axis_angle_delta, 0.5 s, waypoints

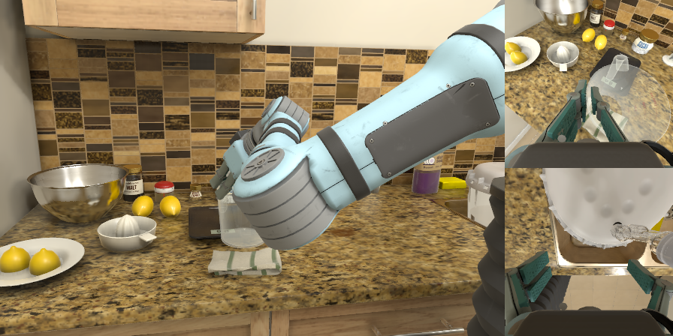R 521 -387 212, 0 0 -100, 0 -100 0, 120. L 457 483 182, 66 37 -65, 54 -84 7, 7. Camera -280 552 401, 96 -17 -24, -17 -99 2

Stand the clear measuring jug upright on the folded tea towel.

right position: 0.1 -0.1 -0.1; rotation: -0.82 -0.52 -0.23 0.1
left position: -1.5 0.8 -2.2; rotation: -0.01 0.85 0.53 0.6; gripper: 0.1
